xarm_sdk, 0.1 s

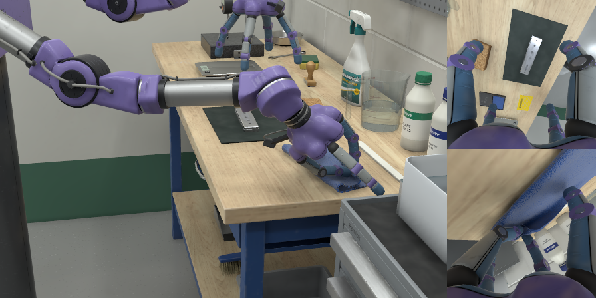R 915 -349 933, 65 25 -72, 67 26 69, 1, tips 0 -7 179, 116 0 177, 1 13 179, -116 0 177. L 736 47 1086, 0 0 -100, -34 -94 0, 195, tips 0 110 179, 110 0 179, 0 -110 179, -110 0 179. Camera 634 -1605 1494, 1 92 -38, 100 0 1
right.set_servo_cartesian([915.2, -348.6, 932.5, 136.1, 0.1, 111.2])
right.set_gripper_position(4)
right.move_thumb(0.0, -7.4, 179.0)
right.move_index(115.7, 0.0, 177.0)
right.move_middle(0.8, 13.2, 178.9)
right.move_ring(-115.7, 0.0, 177.0)
left.set_servo_cartesian([735.9, 46.8, 1085.6, -180.0, 0.0, -20.1])
left.set_gripper_position(850)
left.move_thumb(0.0, 109.8, 178.8)
left.move_index(109.9, 0.0, 178.8)
left.move_middle(0.0, -109.9, 178.8)
left.move_ring(-109.9, 0.0, 178.8)

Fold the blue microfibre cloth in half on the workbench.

right.set_gripper_position(0)
right.move_thumb(0.0, 1.1, 171.5)
right.move_index(126.7, 0.0, 171.0)
right.move_middle(-0.2, -2.8, 167.4)
right.move_ring(-126.7, 0.0, 171.0)
left.set_servo_cartesian([736.0, 46.8, 1085.6, -180.0, 0.0, -20.1])
